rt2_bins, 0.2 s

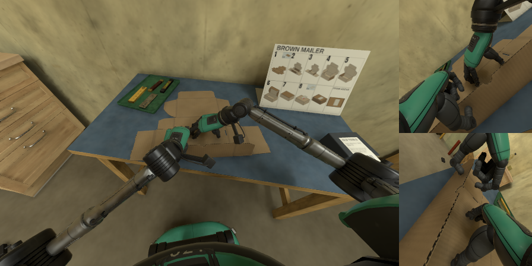R 488 -102 814, 23 -1 -97, 15 99 2, 96, tips 12 -11 123, 19 101 126, 4 100 125, -12 103 122, -28 101 104. L 425 -10 858, 28 -7 -96, -93 24 -29, 21, tips 17 -21 106, 17 -71 106, 6 -43 73, -10 -40 65, -21 -39 59. Base. Head -9 43. Camera 135 -12 1279, 63 -11 -77, -15 -99 2

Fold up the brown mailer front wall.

0 128 128 128 128 128 128 39 128 127 128 128 128 128 128 127 128 128 128 128 128 128 128 144 130 120 135 155 129 255 129 122 126 129 133 125 128 128 127 128 128 127 128 128 127 128 128 128 128 128
